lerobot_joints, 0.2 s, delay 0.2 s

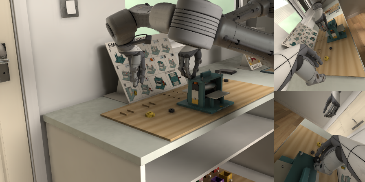R joints 101 44 -86 108 100 -42 6, 588 72 911, 0 -1 -100, 20 98 -1, 15, tips 16 34 134, 26 67 135, 6 64 134, -11 43 69. L joints 101 97 -94 107 131 -57 -39, 567 402 958, 0 0 -100, -50 87 0, 29, tips 15 -28 134, 25 -74 135, 7 -74 135, -12 -74 131. Torso joints 555. Base. Camera -283 1229 1281, 69 -67 -29, -70 -71 -3
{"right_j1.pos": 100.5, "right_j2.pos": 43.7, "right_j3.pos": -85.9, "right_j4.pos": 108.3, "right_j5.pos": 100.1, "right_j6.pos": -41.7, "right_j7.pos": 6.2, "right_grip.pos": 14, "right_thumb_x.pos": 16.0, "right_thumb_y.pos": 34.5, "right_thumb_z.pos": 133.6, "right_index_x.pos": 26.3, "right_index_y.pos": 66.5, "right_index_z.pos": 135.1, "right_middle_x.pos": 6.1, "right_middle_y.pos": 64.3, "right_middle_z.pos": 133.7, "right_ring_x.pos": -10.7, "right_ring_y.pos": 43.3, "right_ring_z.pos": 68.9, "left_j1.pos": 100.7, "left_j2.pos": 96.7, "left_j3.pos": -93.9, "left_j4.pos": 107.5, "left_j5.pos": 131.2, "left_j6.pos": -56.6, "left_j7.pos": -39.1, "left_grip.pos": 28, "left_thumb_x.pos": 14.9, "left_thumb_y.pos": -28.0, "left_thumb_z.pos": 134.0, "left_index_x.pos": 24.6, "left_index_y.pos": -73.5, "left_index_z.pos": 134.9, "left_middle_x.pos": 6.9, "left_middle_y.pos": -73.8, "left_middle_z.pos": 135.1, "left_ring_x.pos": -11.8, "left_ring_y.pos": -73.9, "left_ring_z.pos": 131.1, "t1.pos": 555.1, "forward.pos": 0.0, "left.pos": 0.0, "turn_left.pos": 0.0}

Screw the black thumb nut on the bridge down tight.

{"right_j1.pos": 104.3, "right_j2.pos": 42.9, "right_j3.pos": -93.8, "right_j4.pos": 118.6, "right_j5.pos": 63.7, "right_j6.pos": -51.0, "right_j7.pos": 72.9, "right_grip.pos": 0, "right_thumb_x.pos": 18.5, "right_thumb_y.pos": 62.4, "right_thumb_z.pos": 122.6, "right_index_x.pos": 22.8, "right_index_y.pos": 51.8, "right_index_z.pos": 129.8, "right_middle_x.pos": 5.7, "right_middle_y.pos": 53.1, "right_middle_z.pos": 128.4, "right_ring_x.pos": -10.7, "right_ring_y.pos": 43.9, "right_ring_z.pos": 64.2, "left_j1.pos": 100.6, "left_j2.pos": 96.6, "left_j3.pos": -93.9, "left_j4.pos": 107.3, "left_j5.pos": 131.2, "left_j6.pos": -56.6, "left_j7.pos": -39.1, "left_grip.pos": 28, "left_thumb_x.pos": 14.9, "left_thumb_y.pos": -28.8, "left_thumb_z.pos": 133.6, "left_index_x.pos": 24.6, "left_index_y.pos": -74.1, "left_index_z.pos": 135.0, "left_middle_x.pos": 6.9, "left_middle_y.pos": -74.5, "left_middle_z.pos": 135.1, "left_ring_x.pos": -11.8, "left_ring_y.pos": -73.9, "left_ring_z.pos": 131.1, "t1.pos": 555.1, "forward.pos": 0.0, "left.pos": 0.0, "turn_left.pos": 0.0}
